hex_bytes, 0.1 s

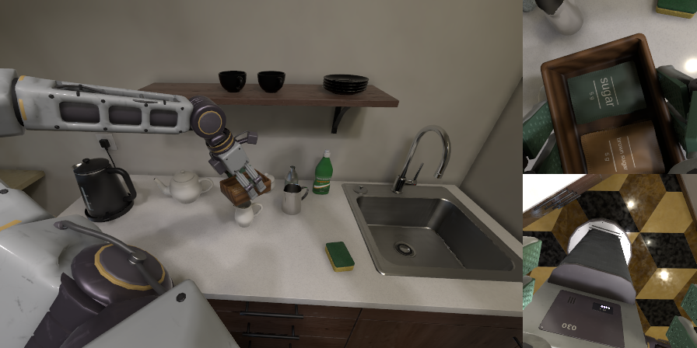R 242 -16 133, 0 100 0, 66 0 -75, 112. L -41 364 527, 34 91 25, 60 0 -80, 84. Camera 659, 0 54 84, 100 0 0

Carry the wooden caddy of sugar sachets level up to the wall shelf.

8008008008008008000008327947438258017AB54F
